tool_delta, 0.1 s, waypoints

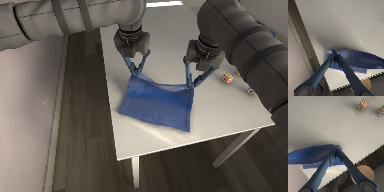R 180 403 415, 4 98 21, 97 2 -26, 7. L -20 403 470, 7 98 20, 97 -1 -25, 4. Camera 1290, 2 76 65, 100 -2 0

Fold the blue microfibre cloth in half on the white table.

R484499534501497496499 L489497535499503502496
